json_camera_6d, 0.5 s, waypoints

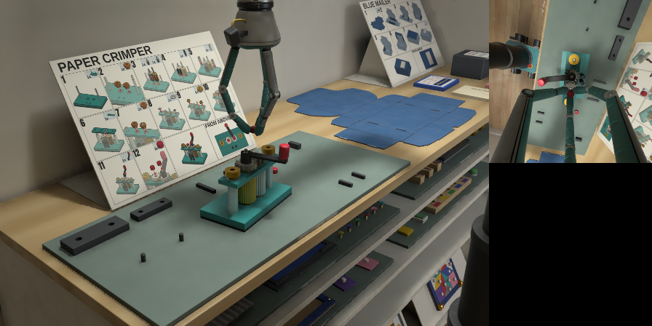R 17 -63 939, 0 93 38, -55 -32 77, 10, tips 0 -11 199, 9 7 199, -11 5 200. Base. Camera 485, -1 -92 -40
{"arm": {"position": [0.017, -0.063, 0.939], "rotation": [-0.835, 0.207, -0.510, -0.550, -0.315, 0.773], "gripper": 0.010, "thumb": [0.000, -0.011, 0.199], "index": [0.009, 0.007, 0.199], "middle": [-0.011, 0.005, 0.200]}, "base": [0.000, 0.000, 0.000]}

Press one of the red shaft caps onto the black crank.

{"arm": {"position": [0.005, -0.051, 0.924], "rotation": [-0.896, 0.214, -0.388, -0.443, -0.385, 0.810], "gripper": 0.000, "thumb": [0.000, -0.004, 0.197], "index": [0.001, 0.002, 0.196], "middle": [0.000, 0.000, 0.195]}, "base": [0.000, 0.001, 0.000]}
